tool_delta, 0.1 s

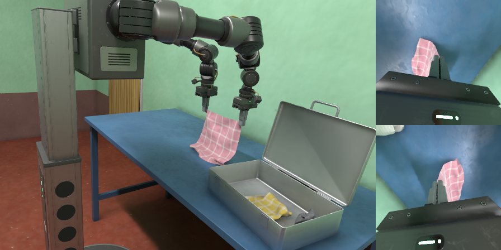R 271 344 1227, -2 100 4, -82 1 -57, 1. L 116 345 1446, 1 100 0, 80 -1 60, 2. Base. Camera 541, 2 29 96, 100 -8 0

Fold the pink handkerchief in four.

R499510480499500500499 L501491480500500500498 B500500500
